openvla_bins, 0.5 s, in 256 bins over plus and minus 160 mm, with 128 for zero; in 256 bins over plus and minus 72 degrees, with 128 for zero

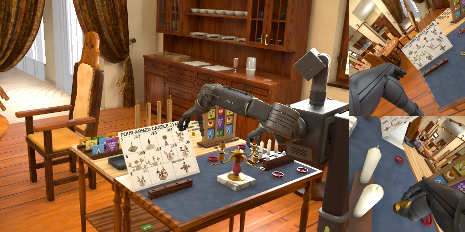R 468 187 2442, -3 96 29, -99 -6 11, 11, tips 13 23 104, 20 48 105, 5 45 105, -8 34 55, -18 33 50. L 75 60 1616, -3 96 28, 71 21 -67, 81, tips 13 10 103, 18 -89 104, 3 -90 105, -11 -90 102, -24 -88 86. Base. Camera 918, 3 -96 -28

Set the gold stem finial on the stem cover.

130 78 114 128 128 128 0 129 133 126 127 124 127 127 124 127 128 128 126 128 128 126 128 128 128 128 128 128 255 128 128 128 128 128 128 128 128 128 128 128 128 128 128 128 128 128 128
